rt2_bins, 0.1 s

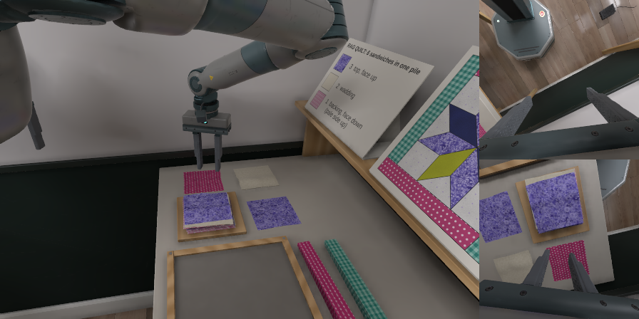R 568 -227 95, 0 0 -100, 5 100 0, 44. L 443 277 193, 0 0 -100, 0 100 0, 128. Base. Camera -222 -438 598, 85 13 -51, 15 -99 1

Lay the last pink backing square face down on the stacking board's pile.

0 136 129 123 128 128 140 167 128 128 128 128 128 128 0 128 128 128
